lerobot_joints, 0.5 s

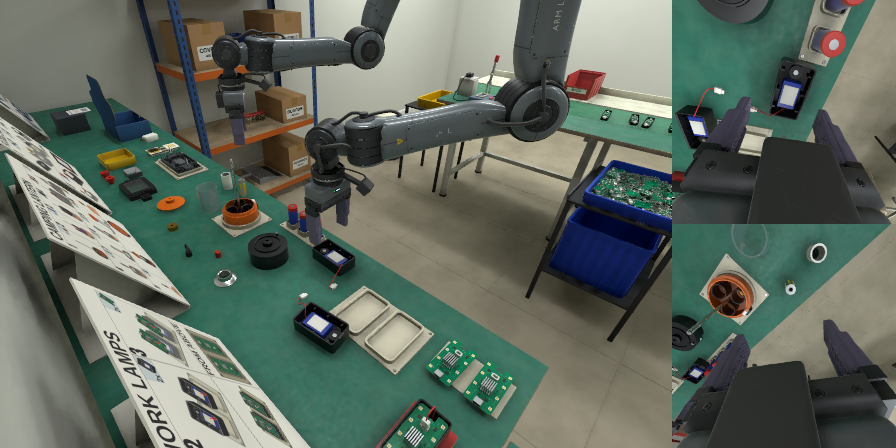R joints 17 -2 -9 79 8 -96 2, 530 -182 210, 0 0 -100, 0 -100 0, 94. L joints -12 5 -12 96 -21 -83 -19, 337 170 106, 0 0 -100, -79 -61 0, 80. Torso joints 683. Base. Camera 440 815 575, -15 -81 -57, -98 18 0
{"right_j1.pos": 17.5, "right_j2.pos": -2.0, "right_j3.pos": -9.0, "right_j4.pos": 78.5, "right_j5.pos": 7.7, "right_j6.pos": -96.2, "right_j7.pos": 1.5, "right_grip.pos": 100, "left_j1.pos": -11.6, "left_j2.pos": 5.1, "left_j3.pos": -11.9, "left_j4.pos": 95.8, "left_j5.pos": -20.7, "left_j6.pos": -83.2, "left_j7.pos": -19.1, "left_grip.pos": 85, "t1.pos": 682.5, "forward.pos": 0.0, "left.pos": 0.0, "turn_left.pos": 0.0}

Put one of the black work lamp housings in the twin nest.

{"right_j1.pos": 17.5, "right_j2.pos": -2.0, "right_j3.pos": -9.0, "right_j4.pos": 78.5, "right_j5.pos": 7.7, "right_j6.pos": -96.1, "right_j7.pos": 1.5, "right_grip.pos": 100, "left_j1.pos": -10.4, "left_j2.pos": 7.8, "left_j3.pos": -16.7, "left_j4.pos": 90.4, "left_j5.pos": -20.4, "left_j6.pos": -77.3, "left_j7.pos": -19.5, "left_grip.pos": 85, "t1.pos": 682.5, "forward.pos": 0.0, "left.pos": 0.0, "turn_left.pos": 0.0}
